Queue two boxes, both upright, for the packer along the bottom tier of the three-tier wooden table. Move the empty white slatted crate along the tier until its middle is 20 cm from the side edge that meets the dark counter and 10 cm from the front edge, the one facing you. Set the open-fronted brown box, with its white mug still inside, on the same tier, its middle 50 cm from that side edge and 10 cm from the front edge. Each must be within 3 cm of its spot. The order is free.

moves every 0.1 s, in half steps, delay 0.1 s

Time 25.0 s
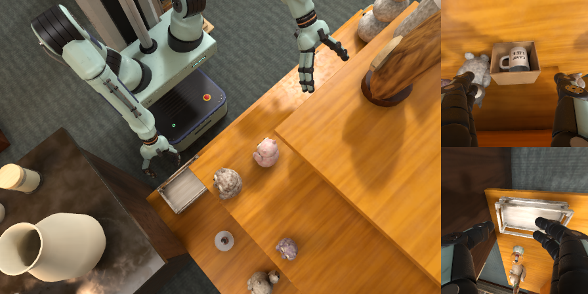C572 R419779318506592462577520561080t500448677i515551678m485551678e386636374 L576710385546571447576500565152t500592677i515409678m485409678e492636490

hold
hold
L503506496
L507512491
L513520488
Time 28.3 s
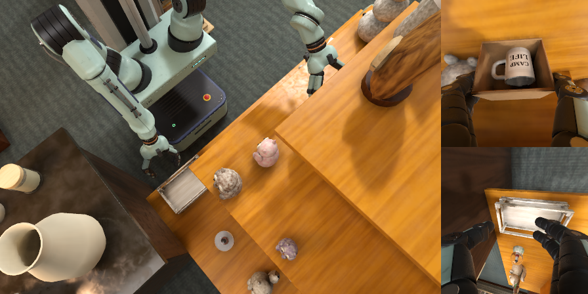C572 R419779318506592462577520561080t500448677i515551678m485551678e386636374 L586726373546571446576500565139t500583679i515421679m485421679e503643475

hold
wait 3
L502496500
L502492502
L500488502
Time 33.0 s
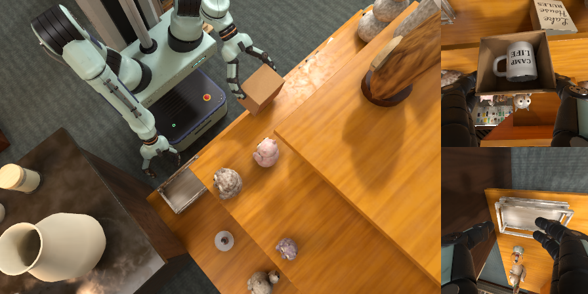C572 R419779318506592462577520561080t500448677i515551678m485551678e386636374 L513718382548569445576500565131t500580678i515426679m485427679e476630500

L425502494
L427506496
L429510493
L432518491
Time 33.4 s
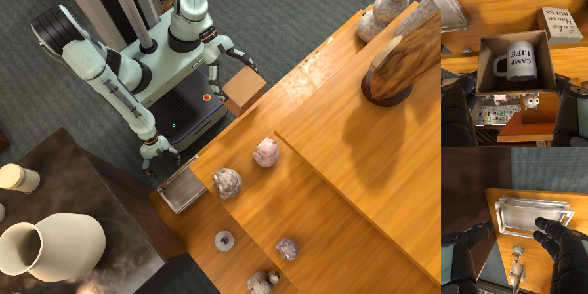C572 R419779318506592462577520561080t500448677i515551678m485551678e386636374 L497718381548568445576500565131t500580678i515426679m485427679e474629497

L440532488
L450546484
L461558483
L472568486
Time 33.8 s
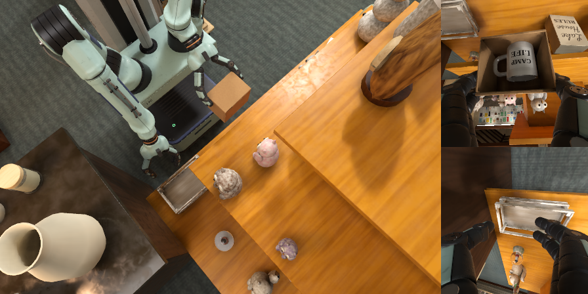C572 R419779318506592462577520561080t500448677i515551678m485551678e386636374 L484725378548568445576500566131t500580678i515426680m485427679e472628487

L482570486
L490568487e489508429
L494572489
L495574493
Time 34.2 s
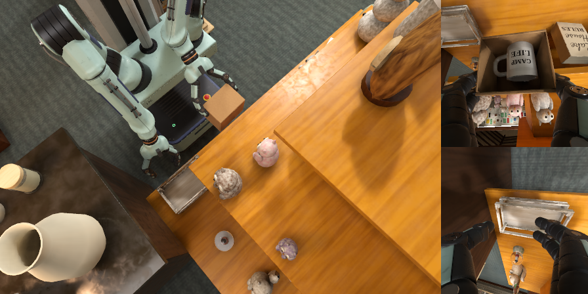C572 R419779318506592462577520561080t500448677i515551678m485551678e386636374 L479740375548569445575500566131t500580678i515426680m485427679e470630471

L497576494498502500500i500520502m500517502
L497574496498502498500
L500572498498502498500
L502572500498504498500
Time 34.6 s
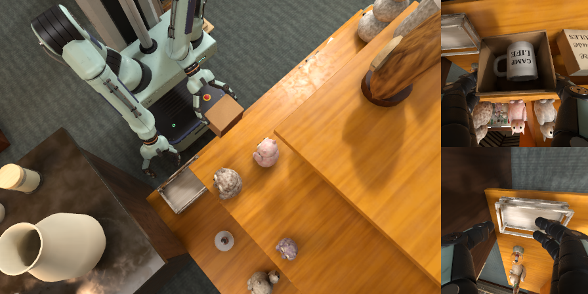C572 R419779318506592462577520561080t500448677i515551678m485551678e386636374 L479756373548568444576500565131t500580678i515426680m485428679e469634454

L504570499496502497500
L504570497
L509568491497502496500
L516566484497502496500
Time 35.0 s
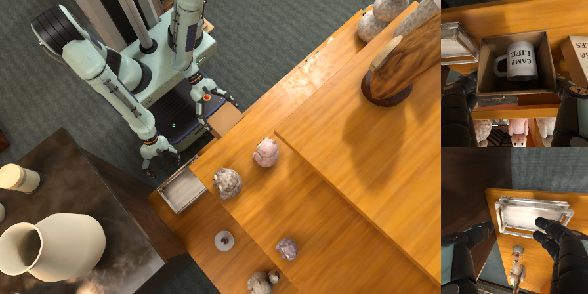C572 R419779318506592462577520561080t500448677i515551678m485551678e386636374 L479772373548566442577500564131t500580678i515426680m485428679e470644436

L521564477497500496500
L526558470496500497500e502558437
L528550470
L527540474497500496500
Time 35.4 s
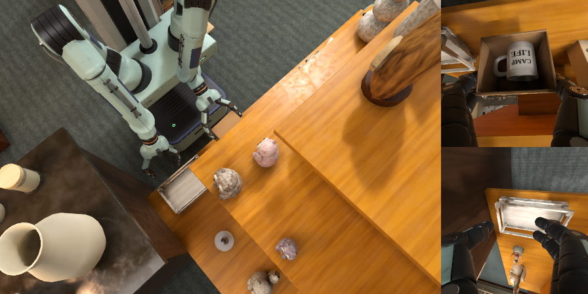C572 R419779318506592462577520561080t500448677i515551678m485551678e386636374 L484786368550564441577500564131t500580678i515427680m485428679e471656420

L522528481
L513520488
L507510495
hold
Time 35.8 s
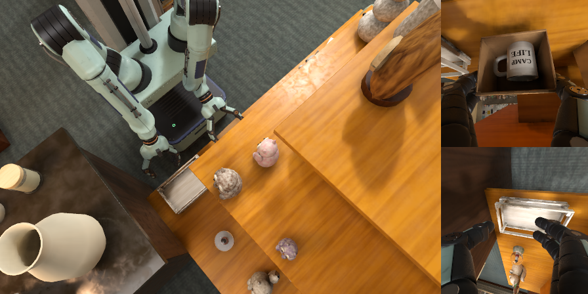C572 R419779318506592462577520561080t500448677i515551678m485551678e386636374 L489793363550562440577499564131t500580678i515427680m485428679e473664414

hold
hold
L498500500498500498500
L498504498
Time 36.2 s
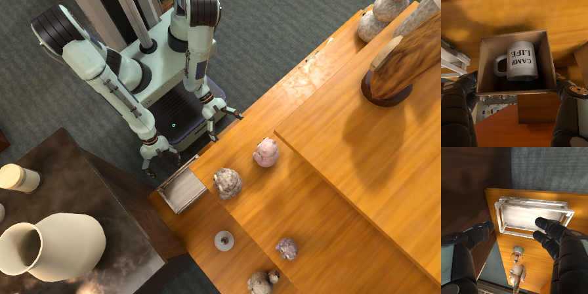C572 R419779318506592462577520561080t500448677i515551678m485551678e386636374 L489794363551562440577499564131t500580678i515427680m485428679e473664414

L498508498500498498500
L498510500500496498500
L498510500
L498510500498498500500
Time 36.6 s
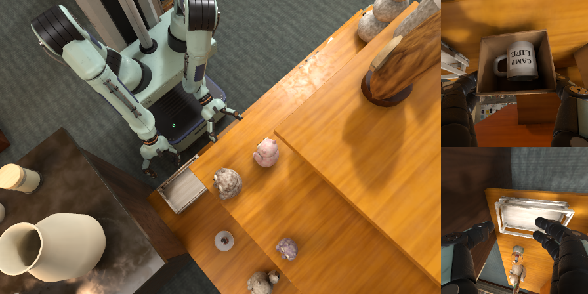C572 R419779318506592462577520561080t500448677i515551678m485551678e386636374 L488796363552561441576499565131t500580678i515427680m485428679e471666412

L500510500498498500500
L500508498498498498500
L500508498500496498500
L498510500
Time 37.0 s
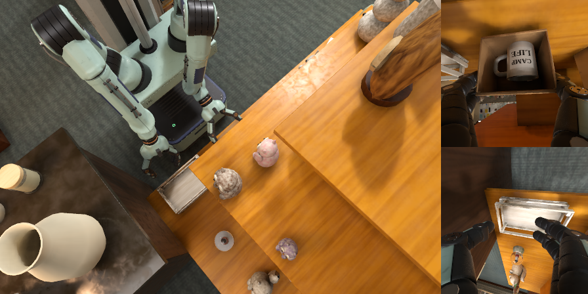C572 R419779318506592462577520561080t500448677i515551678m485551678e386636374 L488798362553560441575499566131t500580678i515427680m485428679e471669409

L498508500
L500506500
L500506498
L500506500
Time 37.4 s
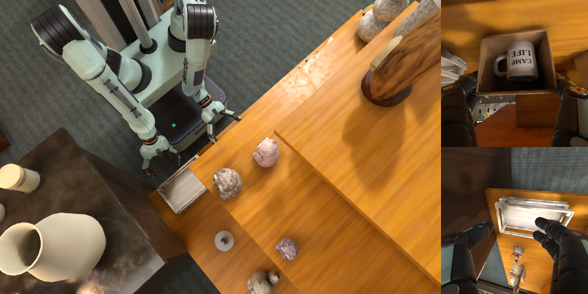C572 R419779318506592462577520561080t500448677i515551678m485551678e386636374 L488800362554561441574499567130t500580678i515427680m485428679e470671408

L500506500
L500504502
L500504502
L500506500500500500500
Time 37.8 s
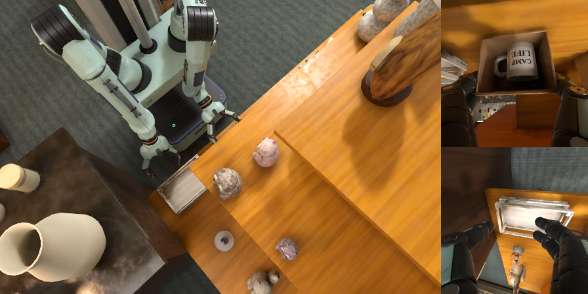C572 R419779318506592462577520561080t500448677i515551678m485551678e386636374 L488801362554560441574499567131t500580678i515427680m485428679e470672407

L500498500
hold
hold
hold
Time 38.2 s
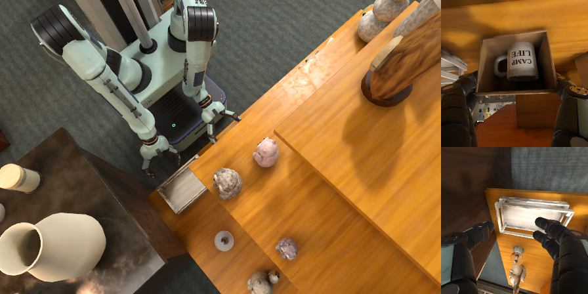C572 R419779318506592462577520561080t500448677i515551678m485551678e386636374 L488801362554560441574500567131t500581678i515427680m485428679e470672407

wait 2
L500500500t500491503i500516502m500514502
Lt500496501i500506501m500505501
Lt500501500i500499500m500499500
hold
Li500499500m500499500
Lt500500501
Lt500502500i500498500m500498500
Lt500505500i500493500m500491500
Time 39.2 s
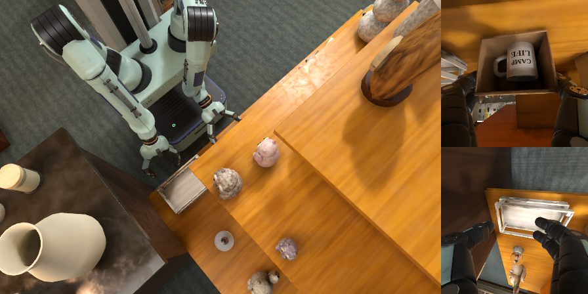C572 R419779318506592462577520561080t500448677i515551678m485551678e386636374 L488801362554560441574499567137t500584678i515424679m485425679e470672407

Lt500505500i500491500m500491500
Lt500507499i500488499m500487499
Lt500505499m500492499
Lt500505498
